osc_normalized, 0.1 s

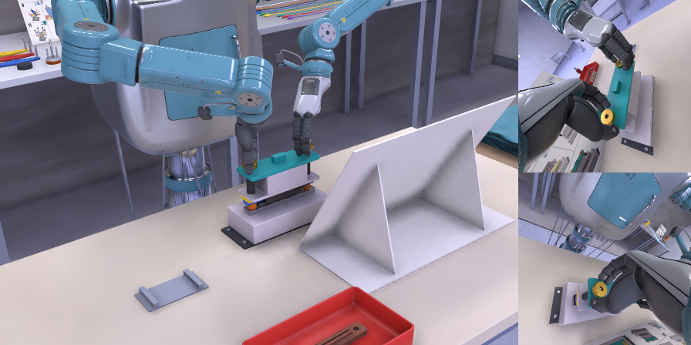R 420 -71 164, 0 0 -100, -83 56 0, 39, tips 15 19 124, 24 73 126, 6 74 126. L 417 69 162, -1 1 -100, -70 71 2, 39, tips 15 -20 124, 23 -73 126, 6 -74 125. Base. Camera 1405 -694 713, -75 49 -44, 56 83 -3

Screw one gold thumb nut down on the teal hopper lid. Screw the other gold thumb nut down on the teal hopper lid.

[-0.001, -0.002, -0.004, -0.009, -0.011, 0.324, 0.18, 0.000, 0.000, 0.000, 0.000, 0.000, 0.000, 0.000, 0.000, 0.000, 0.000, 0.007, 0.003, -0.004, 0.000, 0.330, 0.19, 0.000, 0.000, 0.000, 0.000, 0.000, 0.000, 0.000, 0.000, 0.000, 0.000, 0.000, 0.000]
